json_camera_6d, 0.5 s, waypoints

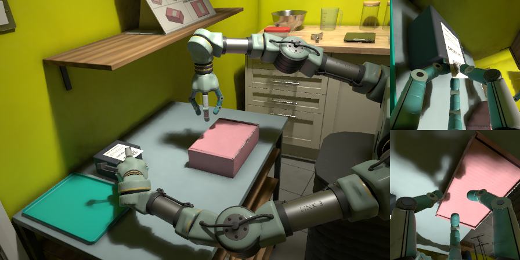R 42 -58 1065, 8 87 48, 84 20 -51, 50, tips 0 -33 147, 28 16 147, -28 16 146. L -208 99 992, -24 -25 94, -13 -95 -29, 19, tips 0 18 147, 15 -9 147, -15 -9 147. Base. Camera 1413, -8 -88 -48
{"right": {"position": [0.042, -0.058, 1.065], "rotation": [0.537, -0.444, 0.717, 0.840, 0.197, -0.506], "gripper": 0.050, "thumb": [0.000, -0.033, 0.147], "index": [0.028, 0.016, 0.147], "middle": [-0.028, 0.016, 0.146]}, "left": {"position": [-0.208, 0.099, 0.992], "rotation": [-0.960, 0.196, -0.198, -0.133, -0.947, -0.291], "gripper": 0.019, "thumb": [0.000, 0.018, 0.147], "index": [0.015, -0.009, 0.147], "middle": [-0.015, -0.009, 0.147]}, "base": [0.000, 0.000, 0.000]}

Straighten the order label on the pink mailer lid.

{"right": {"position": [0.042, -0.058, 1.065], "rotation": [0.537, -0.444, 0.717, 0.839, 0.198, -0.506], "gripper": 0.050, "thumb": [0.000, -0.033, 0.147], "index": [0.029, 0.016, 0.147], "middle": [-0.029, 0.016, 0.147]}, "left": {"position": [-0.207, 0.098, 0.993], "rotation": [-0.960, 0.196, -0.198, -0.133, -0.947, -0.291], "gripper": 0.011, "thumb": [0.000, 0.013, 0.147], "index": [0.011, -0.007, 0.147], "middle": [-0.010, -0.006, 0.147]}, "base": [0.000, 0.000, 0.000]}
